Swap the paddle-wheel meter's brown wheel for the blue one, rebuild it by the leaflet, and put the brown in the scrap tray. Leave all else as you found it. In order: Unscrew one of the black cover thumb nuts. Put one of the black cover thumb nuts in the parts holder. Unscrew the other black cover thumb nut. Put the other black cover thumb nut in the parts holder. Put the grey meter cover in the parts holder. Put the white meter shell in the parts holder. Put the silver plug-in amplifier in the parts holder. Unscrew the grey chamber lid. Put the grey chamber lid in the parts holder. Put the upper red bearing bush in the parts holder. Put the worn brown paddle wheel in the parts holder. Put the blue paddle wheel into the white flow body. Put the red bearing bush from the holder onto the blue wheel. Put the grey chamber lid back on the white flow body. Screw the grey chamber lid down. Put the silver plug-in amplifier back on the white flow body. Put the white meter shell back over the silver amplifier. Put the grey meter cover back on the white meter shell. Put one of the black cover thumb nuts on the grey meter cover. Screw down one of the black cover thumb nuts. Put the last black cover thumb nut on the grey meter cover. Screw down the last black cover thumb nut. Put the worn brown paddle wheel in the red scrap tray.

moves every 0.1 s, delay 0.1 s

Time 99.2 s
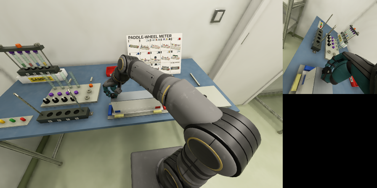C547 R464598339501600500402501521021t515522605i521554605m505557605e531547271 E493547

R501499504500429501500
R500500503500429501500
R500500502499433501500
R500500502499444501500
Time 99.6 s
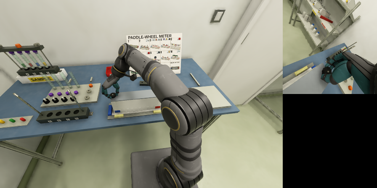C547 R464597339501600501418501443021t515522605i521554605m505557605e522553288 E493547

R500500502499461501500t498513496i498494498m500494498
R499500501500489501500t499503500i500499500m500499500
R499500501500516500500t500499500i500501500m500501500
R499500501500542500500t500499500i500501500m500502500
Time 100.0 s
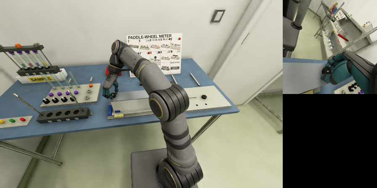C547 R464597339500600500434500425024t515520605i521556606m505558606e519557294 E493547

R500500502500558500500t500498500i500502500m500502500
R501500502500567500500t499498500i499501500m500503500
R501499501500569500500t499494500i499507500m500506500
R501499500500569500500t498496500i499507499m500504500
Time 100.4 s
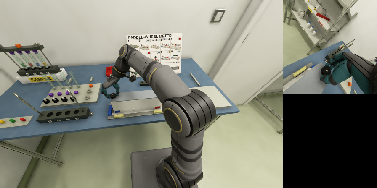C547 R464598339501600500401501487030t515517605i521559606m505561605e528549278 E493547

R501499500501568501500
R501499500501566501500i499502500
R501499500501565500500
R500498500501563500500i500499501
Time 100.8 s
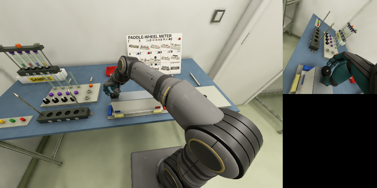C547 R464598339500600499421501561037t513515605i520565605m505563605e534547264 E493547

R499498500501563500500i500499500
R499499501501565500500
R500499502501567499500
R501499502501569499500
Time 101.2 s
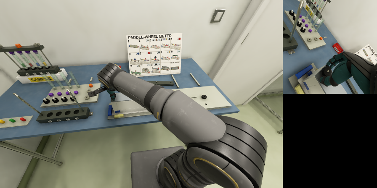C547 R464598339500600498485502599037t513514605i520564606m505563605e531547264 E493547

R501498502502570499500
R501498502501570499500
R501499502501570499500t500503500i500498500m501498500
R501500501500561498500t500506500i500494500m501495500
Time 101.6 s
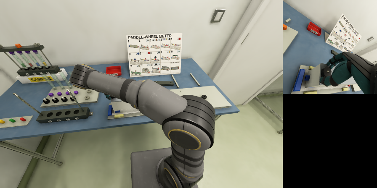C547 R464597339498600500561501579036t513515605i520564605m505563605e520551280 E493547

R501501500500549498500m500495500
R501500500500530498500t500506500i500494500m500494500
R501500500500515499500t499506500i500494500m500494500
Rt500501500i500494500m500499500
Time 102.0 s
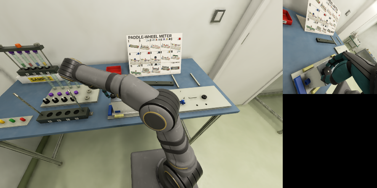C547 R464597339500600501590500544025t513520605i520557606m506559606e511557289 E493547

Rt500503499i500498500m500497499
R501500500t501511497i499496499m499494498
Rt502517496i499494498m499492497
R501500500499491500500t502516496
R501499500499480500500i499493498m500491497
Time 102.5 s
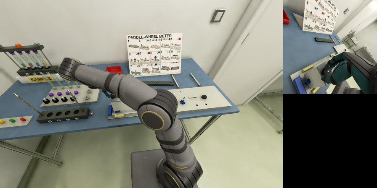C547 R464598339500600500589500545022t513521605i520556606m505558606e511557289 E493547

R501499501500461500500t501516496i499492498
R501499501500446500500
R501499500500436501500t500516495
R502499500500432500500t500515496i499493498
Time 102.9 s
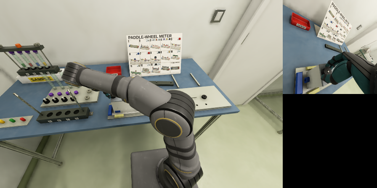C547 R464598339500600499552500585022t514521605i520555606m505557605e522550279 E493547

R502500500500431500500t500518495
R502500501500431500500t500519494i498492497m500491497
R502499501500433501500t500521493i498490497m500490496
R502499501500435501500
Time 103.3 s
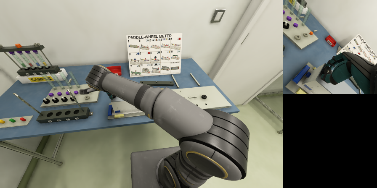C547 R464598339501600499474501597022t514522605i520556605m506557605e532547263 E493547

R502499502500436501500
R502499502500437501500t499520494
R501499503499436501500
R501500503499434501500
